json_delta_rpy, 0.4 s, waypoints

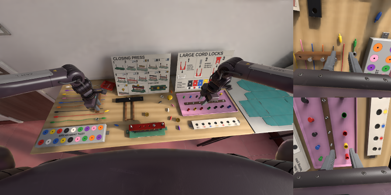R 475 -384 109, 0 0 -100, -100 -5 0, 37. L 459 308 96, 0 0 -100, -100 -6 0, 31. Base. Head -2 56. Camera 127 -2 690, 55 -2 -83, -3 -100 0

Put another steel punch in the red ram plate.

{"right": {"position": {"x": 0.1, "y": 0.2, "z": 0.1}}, "left": {"position": {"x": 18.1, "y": 47.8, "z": -4.5}, "rotation": {"roll": 0.3, "pitch": -0.2, "yaw": 0.1}}, "base": {"forward": 0.0, "left": -0.1, "turn_left": 0.0}, "head": {"pan": -0.1, "tilt": 0.0}}
